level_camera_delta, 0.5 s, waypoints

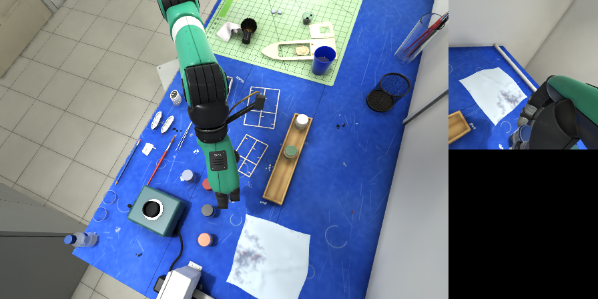R -51 601 131, 0 100 0, 3 0 -100, 25, tips 22 34 153, 29 78 154, 6 80 155. Camera 1513, -10 93 34, 99 11 0

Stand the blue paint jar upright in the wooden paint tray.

R620543528501493499485t502523493i499485495m501491497
